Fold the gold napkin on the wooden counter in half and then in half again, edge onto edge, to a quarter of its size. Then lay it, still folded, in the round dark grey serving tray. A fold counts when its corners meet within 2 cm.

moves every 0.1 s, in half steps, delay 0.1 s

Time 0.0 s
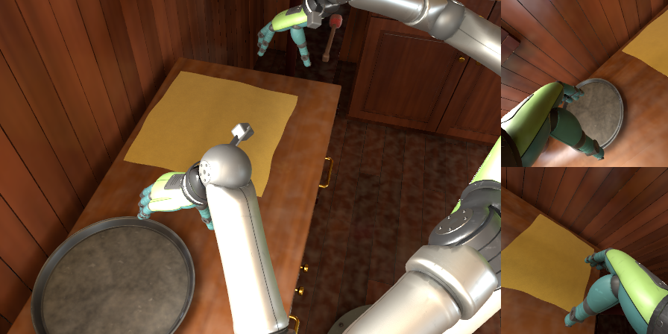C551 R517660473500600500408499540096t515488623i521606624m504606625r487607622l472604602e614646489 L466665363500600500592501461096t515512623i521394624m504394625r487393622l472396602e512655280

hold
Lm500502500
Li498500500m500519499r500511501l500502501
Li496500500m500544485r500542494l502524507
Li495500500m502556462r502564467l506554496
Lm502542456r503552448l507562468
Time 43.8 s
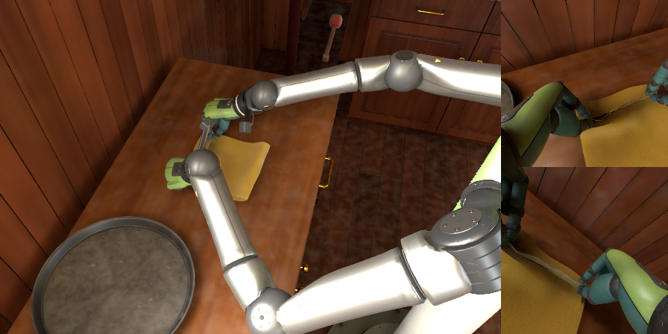C551 R469720465477597506406476524000t512538625i517551626m506545563r490542556l478542551e587661460 L459718428524588542596486475000t514464625i517449625m507455563r490457556l478458551e507689325

Rt505519493i503482492m500500501r499500501 Lt503478492i503518492m500500501r500500501l500500501
R498498501t503503498i500499499m500499505r500500503l500500502 Lt502494497i500501498m500501505r500501504
Rt503485500i499519501m500501507r500498508l501497505 Lt501513499i498479501m500502510r500502508l500501504
Rt503478500i499526500m500499509l501497507e502506499 Lt501520499i498474500m500500508r500502505l501502505
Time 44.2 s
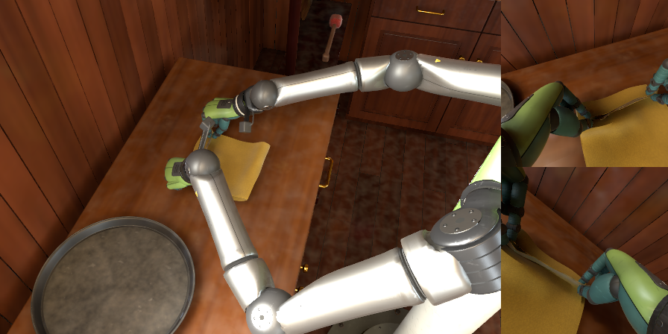C551 R469720465477597506406476524000t512538624i517551626m506544564r490542557l478542551e587661460 L459718428524588542596486475000t514463625i517448626m507455564r490458557l478458552e507689325

Rt502477500i499526499m500499507r500499503 Lt501523500i499474500m500500503l500502504
Rt500488500i499513499r500500502l500500504 Lt500512500i499488499m499500502r500500502
Rm500500502r500500502l500500502 Li500497500m499501503r500500502l500500502
Li500501500
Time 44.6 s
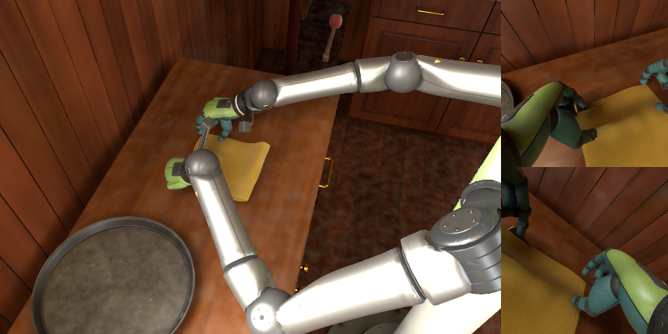C551 R469719465477597506406476524029t515516624i516578625m506543574r490541563l479539558e587662459 L459718428524588542596486475030t515484624i515422625m507456571r490460562l478460556e507689325

Rt500501500r500500502 Lr500500502
Lr500500502l500500501
hold
R500498500 L498498501
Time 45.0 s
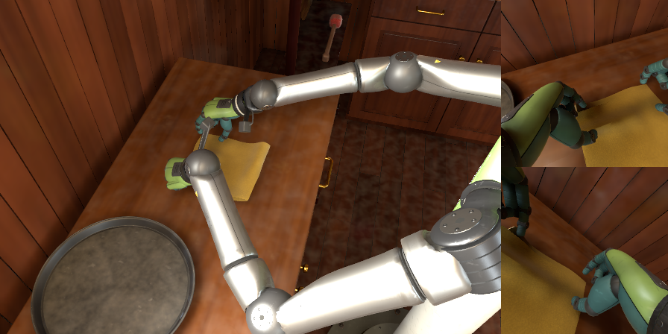C551 R469719465477597506406476524029t515516624i515578625m506543574r490540566l479539560e587662459 L459718428524588542596486475030t515484624i515423625m506457574r490460565l478460558e507689325

R498496501e498506495 Ll501500501
R494494501 L496498502
R492494501 L493494503
R490488502 L490490502l500501501
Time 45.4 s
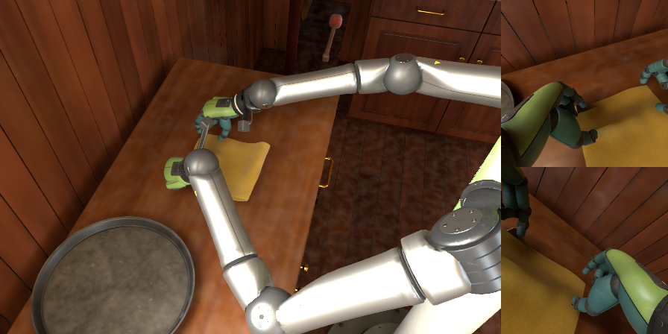C551 R468719465477597506406476524029t515516624i515578625m506543574r490540566l479539560e586663459 L458718428524588542596486475030t515484624i515423625m506457574r490460566l479460559e507689325

R490476502 L490478502
R490460502 L492464501
R509452511500494500500 L503460507497506503500
R542450525500482500500 L519470513492514510500
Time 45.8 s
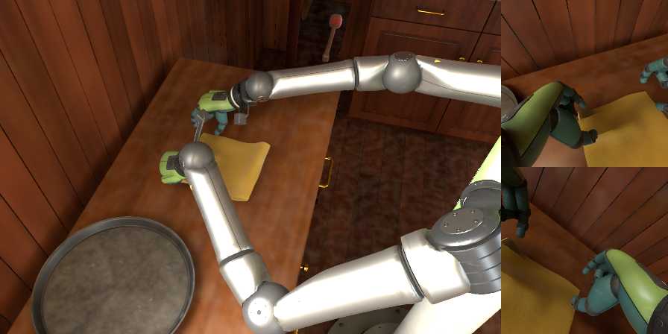C551 R466712465477597506406476524029t515517624i515578625m506543575r490540566l479539560e585660457 L456712429524588542596486474030t515484624i515423625m506457574r490460566l479461560e506687327

R568450539500474500500 L531482521485518516500
R578450541498470501500e583480596 L536486521483520516500
R581454542498468501500 L536488521483522516500
R587462546498468501500 L535490519483522516500
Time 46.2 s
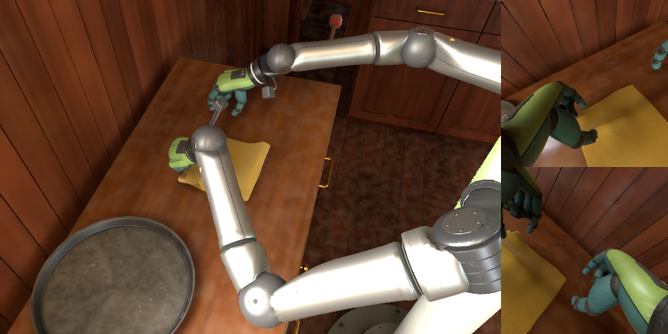C551 R480701473475597502403475505029t515517624i515578625m506543575r490540566l479539560e598656475 L463708432519594529592493462030t515484624i515423625m506457574r490460566l479461560e504685330

R590470547497466499500 L535496519482522515500
R592476548499464498500 L532500518484520514500
R591480546500464500500 L531502519488518512500
R589484545498464501500 L529502515488516512500e496490515
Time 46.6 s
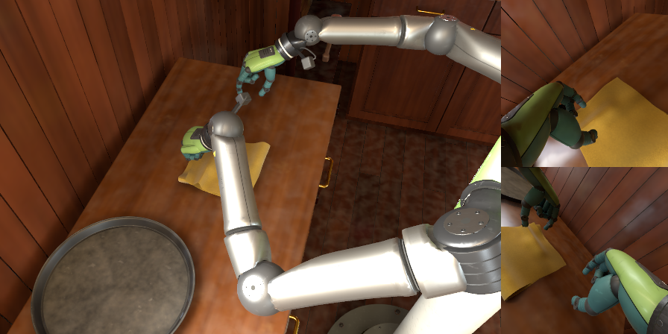C551 R499695483476597496405475481029t515517624i515578625m506543575r490540566l479539560e616657489 L470708436511598515586498449030t515484624i515423625m506457574r490460566l479461560e503683335

R586486544497466499500 L526504514488514512500
R584490545497468499500e552506518 L524506513488514512500
R581494542498468501500 L523508512489514509500
R578496541498470501500 L520510511491514509500
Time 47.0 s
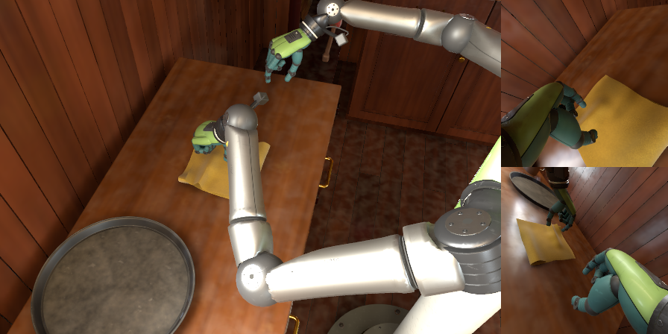C551 R518692493477597489412475459029t515517624i515578625m506543575r490540566l479539560e629660495 L475709439504600505580500440030t515484624i515423625m506457574r490460566l479461560e503682339

R561498532500478500500 L515508509493510508500
R529500515499488498500
hold
L500502500500502500500
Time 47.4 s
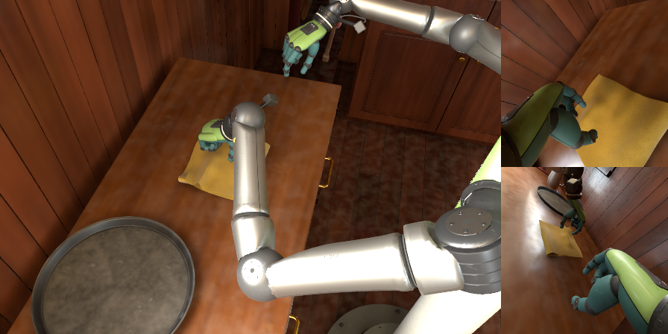C551 R528691498478597486419474447029t515517624i515578625m506543575r490540566l479539560e636661497 L477710440500600500576500435030t515484624i515423625m506457574r490460566l479461560e503682341

hold
L500500500500500500500
L494500487500492500500
L484502465500480500500
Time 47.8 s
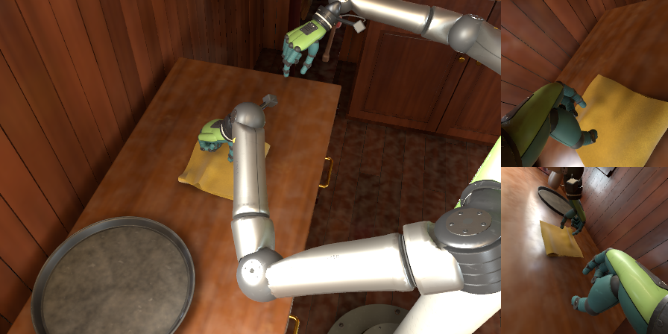C551 R527691498479597486419474447029t515517624i515578625m506543575r490540566l479539560e635661496 L477710440500600500576500435030t515484624i515423625m506457574r490460566l479461560e503682341

L478506451500470500500
L477510449500466500500
L481518458500470500500
L485526467500476500500
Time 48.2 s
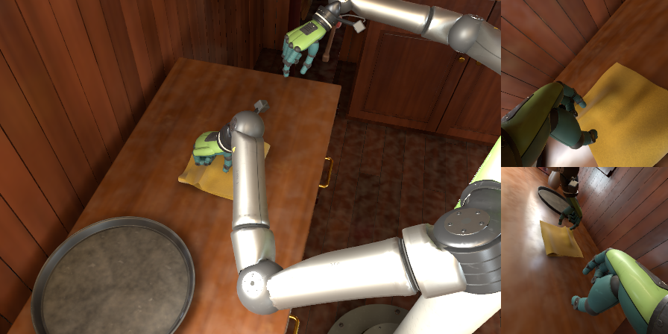C551 R527691498479597486419474447029t515517624i515578625m506543575r490540566l479539560e635661496 L473712430500600500589501454030t515484624i515423625m506457574r490460566l479461560e503683336

L489532481498484501500
L491532491498490501500
L493530499
L495526502
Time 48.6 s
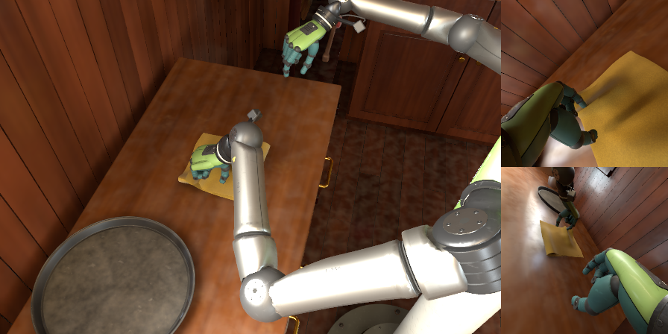C551 R527691498479597486419474447029t515517624i515578625m506543575r490540566l479539560e635661496 L471719426500600500593500463030t515484624i515423625m506457574r490460566l479461560e504685333

L495524502
L496522502
L498514501
hold
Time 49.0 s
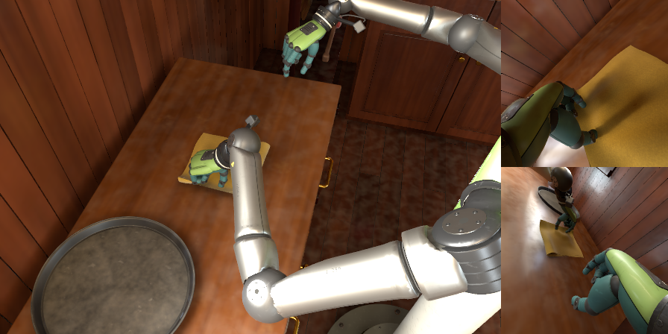C551 R528691498479597486419474447029t515517624i515578625m506543575r490540566l479539560e635661496 L470723427499600500593501463030t515484624i515423625m506457574r490460566l479461560e505687333

L499506498
Lt500499500
hold
L505506498
L517506494
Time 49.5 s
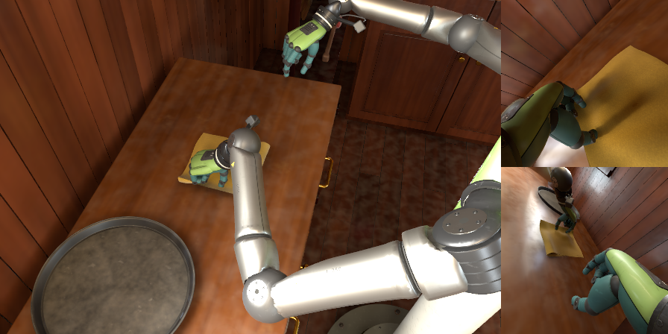C551 R528691498479597486419474447029t515517624i515578625m506543575r490540566l479539560e635661496 L470723427499600500593501463030t515484624i515423625m506457574r490460566l479461560e505687333

L532506492t499500500e500500489
L546504490
L554504489i500502500
L557504490
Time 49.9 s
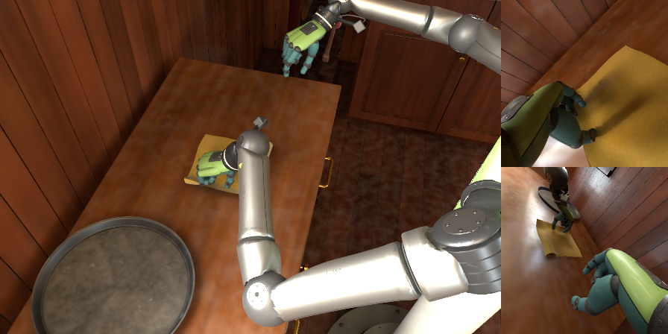C551 R527691498479597486419474447029t515517624i515578625m506543575r490540566l479539560e635661496 L476723426499600500593501463029t515482624i515421625m506457574r490460566l479461560e506687332

L544504491t500502500i500503500
L524504494
hold
L502504499t500502500
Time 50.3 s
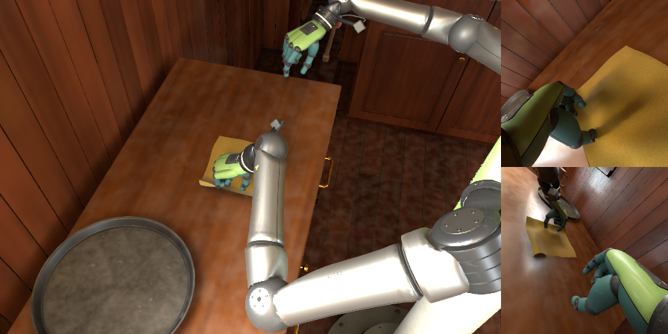C551 R528691498479597486419474447029t515517624i515578625m506543575r490540566l479539560e635661496 L484723424499600500593501463029t515483624i515422625m506457574r490460566l479461560e507689330

Li500503500
L510504498
L524504494t501501500i501503500
L542504490i501503500
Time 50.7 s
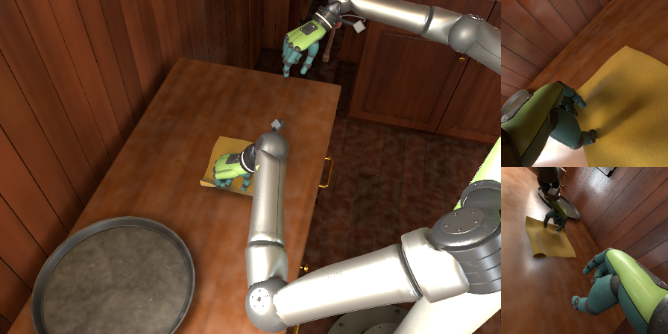C551 R527691498479597486419474447029t515517624i515578625m506543575r490540566l479539560e635661496 L485723424499600500593501463030t514484624i514422625m506457574r490460566l479461560e507689330

L560504486
L570504486
L577504485
L577504485e510514502
